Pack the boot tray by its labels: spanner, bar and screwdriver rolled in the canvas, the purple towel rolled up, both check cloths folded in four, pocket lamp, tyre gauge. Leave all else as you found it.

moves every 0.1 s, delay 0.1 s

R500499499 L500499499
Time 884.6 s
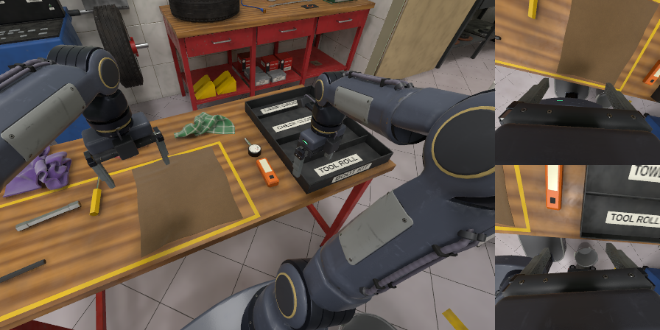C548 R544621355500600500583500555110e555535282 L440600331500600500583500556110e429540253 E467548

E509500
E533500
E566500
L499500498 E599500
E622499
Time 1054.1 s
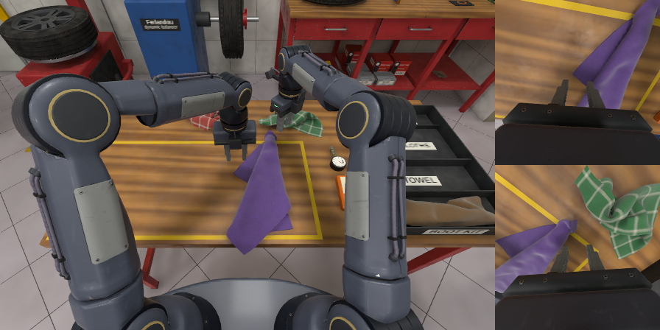C552 R530636394500600500572500569035e550565321 L491635359500600500600500506035e444548303 E500552

R497500504
hold
hold
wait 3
R501500500
hold
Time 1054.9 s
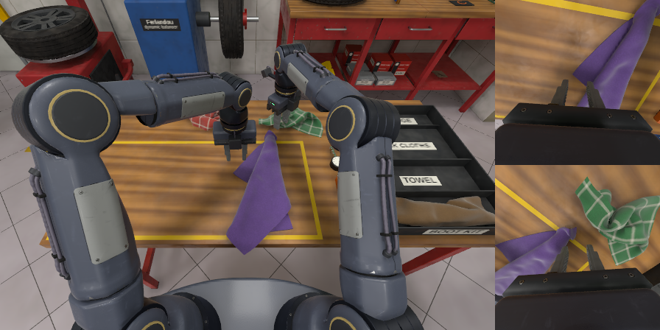C552 R528636398500600500570500571035e548568322 L491635359500600500600500506035e444548303 E500552

hold
hold
R497502499 L501505499500499500500
R495506500 L503512499500498500500
R492511501 L504520498500496500500
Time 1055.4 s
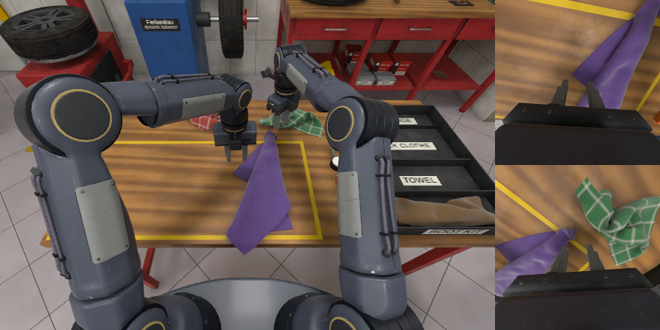C552 R527637398500600500570500571035e548569323 L491637359500600500600500507035e444548304 E500552

R491513501 L505524498501494500500
R490512501 L505523499501494500500
R491510501 L504520499500495500500
R493507501 L502515499500497500500
R496506500 L502510499500498500500
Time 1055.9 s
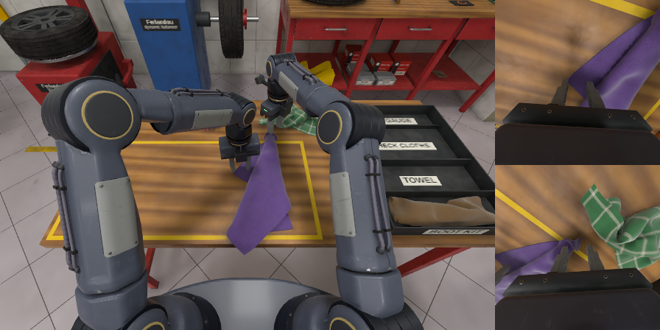C552 R522644399500600500571500571035e545573325 L493649359500600500599500517035e448551308 E500552

R498506499 L501506499
R499508498 L500504499
R500512498 L500505499
R500514499 L500505499
R500511499 L500504499
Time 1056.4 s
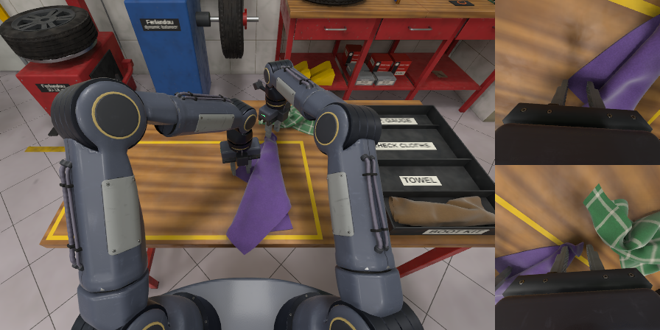C552 R521648399500600500570500571035e545574326 L494652359500600500598500518035e449553309 E500552

R500507499 L500503499
hold
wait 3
R500500499500500500494 L500502499500500500492
L501502499
hold
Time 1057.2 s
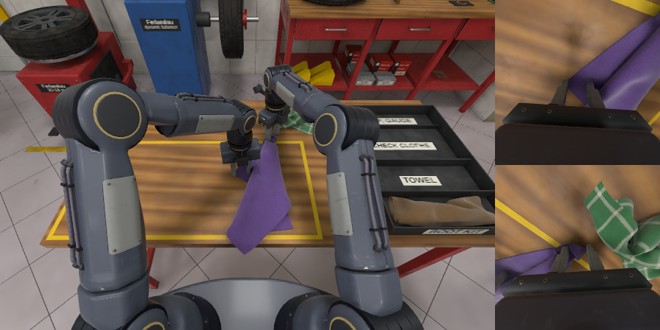C552 R521652400500600500570500571035e545576327 L494653359500600500598500518035e449553310 E500552

R500500499500500500504
hold
hold
R501500500501500500493 L499502498500500500496
L500502499
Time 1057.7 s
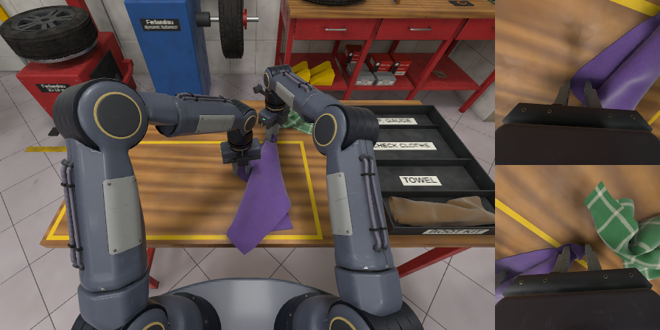C552 R521652399500600499570500571029e545576327 L494653359501600500598499518028e449553310 E500552

hold
R500500499
R500500499500500500496 L500502499500500500495
hold
L500502499
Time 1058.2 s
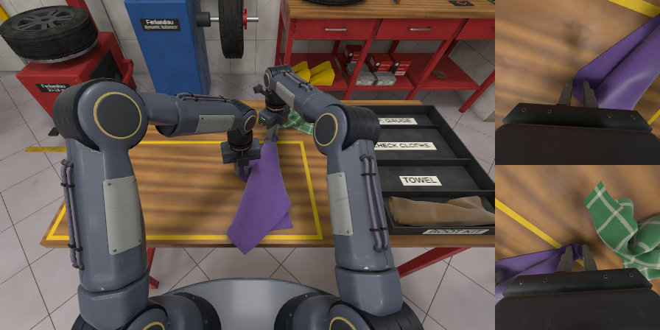C552 R522652400500600500570500571019e545576327 L494653359501600500598499518019e449553310 E500552

R500500499500500500494 L500502499500500501494
L501502499
hold
hold
R500500499500500500496 L500502498500500500496
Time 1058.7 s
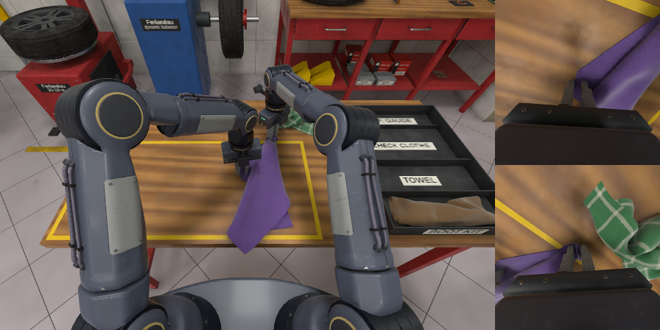C552 R522652399500600500570500571013e545576327 L495653359500600500598500518013e450553310 E500552

L501502499
hold
hold
R500500500501500500496 L500502499500500500497
hold
L500502499499500500504
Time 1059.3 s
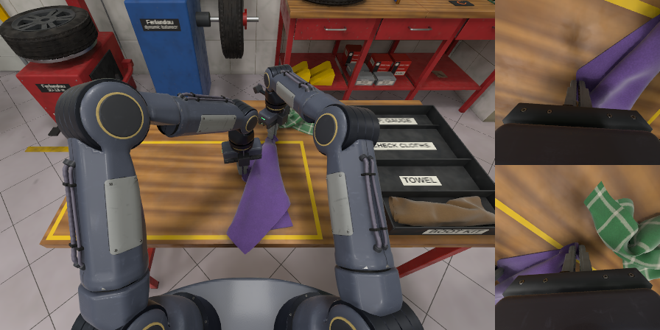C552 R521652400500600500570500571007e545576327 L495653359501600501598499518003e450553310 E500552

L500502499499500500495
hold
hold
hold
hold
